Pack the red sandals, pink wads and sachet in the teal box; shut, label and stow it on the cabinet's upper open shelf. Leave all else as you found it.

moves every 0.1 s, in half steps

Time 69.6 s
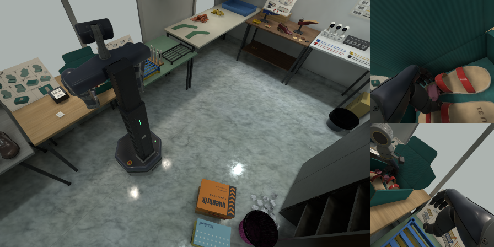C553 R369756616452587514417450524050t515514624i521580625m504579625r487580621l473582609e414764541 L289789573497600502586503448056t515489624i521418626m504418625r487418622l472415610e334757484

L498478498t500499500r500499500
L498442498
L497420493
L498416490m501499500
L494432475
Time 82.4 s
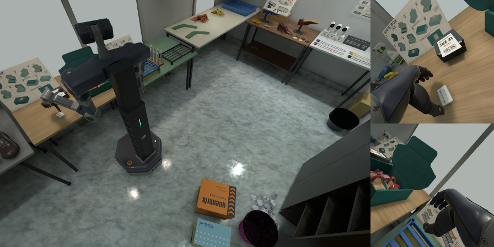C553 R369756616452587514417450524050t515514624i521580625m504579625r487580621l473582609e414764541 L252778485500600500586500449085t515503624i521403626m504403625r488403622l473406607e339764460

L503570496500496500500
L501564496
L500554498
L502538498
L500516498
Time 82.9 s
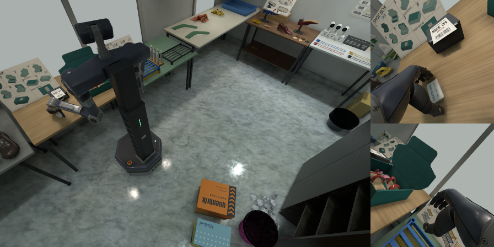C553 R369756616452587514417450524050t515514624i521580625m504579625r487580621l473582609e414764541 L252794485500600500587500450085t515503624i521403626m504403625r488403622l473406607e346764457

hold
hold
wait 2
Lt500491500i500507500m500508500r500508500l500510502
Lt500488500i500511500m500512500r500511500l500513502
Lt500488500i500510500m500512500r500511500l499512501
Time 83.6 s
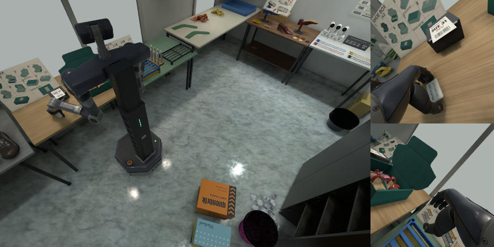C553 R369756616452587514417450524050t515514624i521580625m504579625r487580621l473582609e414764541 L252794485500600500587500450066t515494624i521412626m504413625r488412622l473418611e346764456

Lt500489500i500510500m500512500r500511500l499506499
Lt500489500i500511500m500512500r500512500l500507499
Lt500502500i500511500m500499500r500512500l500503500
Lt500497500i500499500m500500499r500500499l500498500
Lt500490499i500499499m500500499r500500499
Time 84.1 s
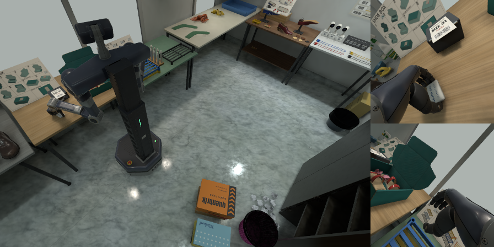C553 R369756616452587514417450524050t515514624i521580625m504579625r487580621l473582609e414764541 L252794485500600500587500450058t515492624i521420626m504419625r487421622l472423610e346764457

Lt500483499i500500499m500503499
Lt500486499r501500500
Lt499487499i500506500m500505500l500501500
L502494500i500507500m500506500r500501500
L502484500
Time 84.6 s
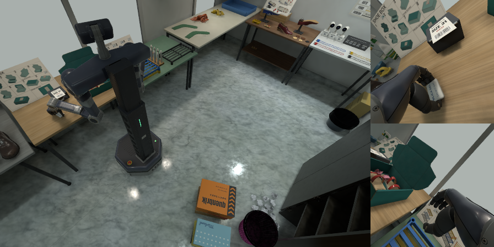C553 R369756616452587514417450524050t515514624i521580625m504579625r487580621l473582609e414764541 L252794485500600500587500450055t515489624i521418626m504418626r488419622l472422609e346764457

L502466498
L505452497
L507456497
L504478499
hold
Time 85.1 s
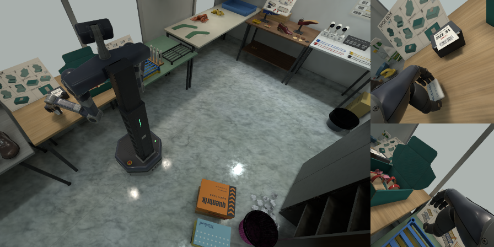C553 R369756616452587514417450524050t515514624i521580625m504579625r487580621l473582609e414764541 L253785485500600500587500450055t515489624i521418626m504418626r487420622l472422609e344764458

hold
hold
L528476514500516500500
L558454531500532500500
L572450533500536500500
L572452533500536500500
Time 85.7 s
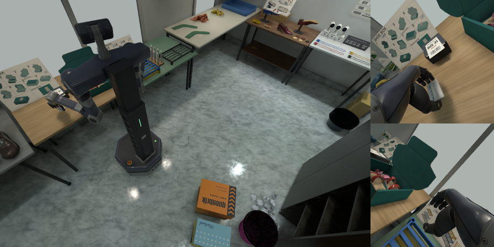C553 R369756616452587514417450524050t515514624i521580625m504579625r487580621l473582609e414764541 L263777490499600500576500435055t515489624i521418626m504418626r487420622l472422609e346764456

L569454541500536498500
L565460548500534498500
L560468556500534498500
L557476561500532498500
L554480571500532500500
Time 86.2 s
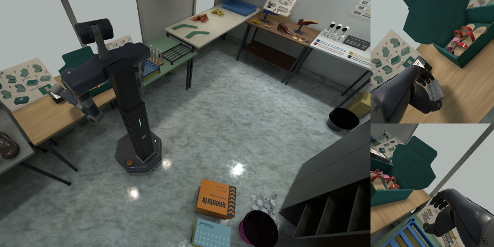C553 R369756616452587514417450524050t515514624i521580625m504579625r487580621l473582609e414764541 L280768504500600500551500414055t515489624i521418626m504418626r487420622l472422609e345764456

L553484577500532500500
L552488583502530498500
L551490589502528498500
L549492588500528500500
L549494586500530500500
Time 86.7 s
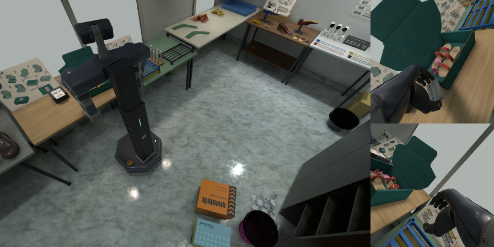C553 R369756616452587514417450524050t515514624i521580625m504579625r487580621l473582609e414764541 L294765528500600499524499403055t515489624i521418626m504418626r487420622l472422609e338764462

L551492587502530500500
L553490589502528500500
L553490591502528498500
L553490591502530498500e479482559
L551488589502530500500
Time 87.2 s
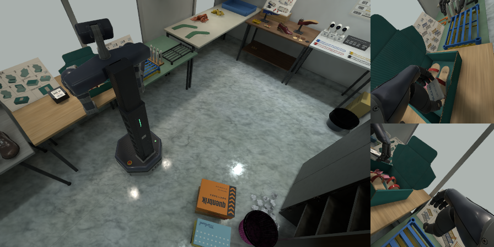C553 R369756616452587514417450524050t515514624i521580625m504579625r487580621l473582609e414764541 L308763551500600499499499400055t515489624i521418626m504418626r487420622l472422609e331760475

L551488589502528500500
L551488589502528500500
L548488582502526500500i499506499m501507498r501501500
L529490547502516500500
L508496511
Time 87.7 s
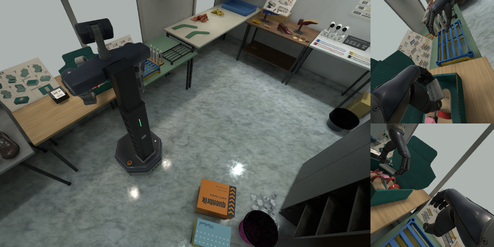C553 R369756616452587514417450525050t515514624i521580625m504579625r487580621l473582609e414764541 L322760575499600499472499404055t515489624i521418625m504419625r488420622l472422609e327753491

hold
hold
L498498498
hold
L500518498
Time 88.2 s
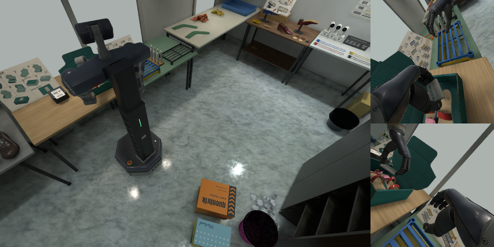C553 R369756616452587514417450524050t515514624i521580625m504579625r487580621l473582609e414764541 L322760575500600500472500404055t515489624i521418625m504419625r488420622l472422609e327753491

L500552498
L498572498
L496578497
L496576497
L498572502
